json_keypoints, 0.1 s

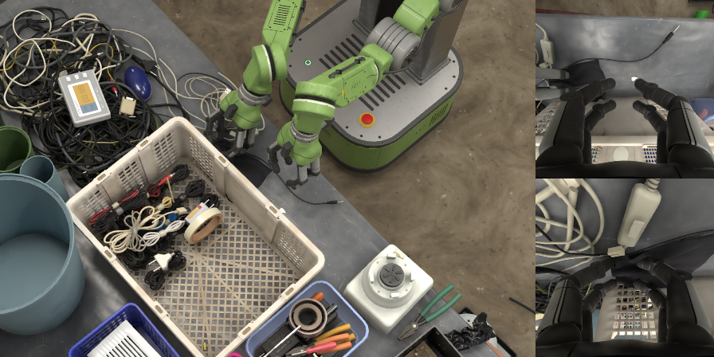R 635 88 25, 56 0 -83, 0 100 0, 30, tips 18 -22 146, 18 24 146, -18 21 146, -18 -21 146. L 591 268 117, 21 0 -98, 0 100 0, 26, tips 18 21 147, 18 -21 146, -18 -21 146, -18 21 146. Camera 1145 805 1795, -28 -30 -91, -75 66 1
{"right": {"points": [567.7, 87.5, 123.9, 635.1, 62.7, 24.7, 635.3, 112.7, 24.9], "thumb": [18.2, -22.0, 146.3], "index": [18.4, 24.0, 146.2], "middle": [-18.4, 21.1, 146.4], "ring": [-18.4, -20.5, 146.0]}, "left": {"points": [565.9, 268.1, 234.4, 591.1, 290.8, 117.0, 591.1, 245.2, 117.1], "thumb": [18.4, 20.9, 146.8], "index": [18.4, -20.7, 146.4], "middle": [-18.4, -20.7, 146.4], "ring": [-18.4, 20.7, 146.4]}}

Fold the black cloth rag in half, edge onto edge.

{"right": {"points": [566.9, 86.8, 119.3, 634.1, 70.1, 20.0, 634.2, 102.3, 19.8], "thumb": [18.2, -18.8, 146.2], "index": [18.4, 20.0, 146.2], "middle": [-18.4, 17.1, 146.4], "ring": [-18.4, -17.3, 146.1]}, "left": {"points": [566.4, 267.9, 234.2, 591.5, 290.8, 116.8, 591.5, 244.8, 116.9], "index": [18.4, -21.3, 147.1], "middle": [-18.4, -21.3, 147.1], "ring": [-18.4, 21.3, 147.1]}}
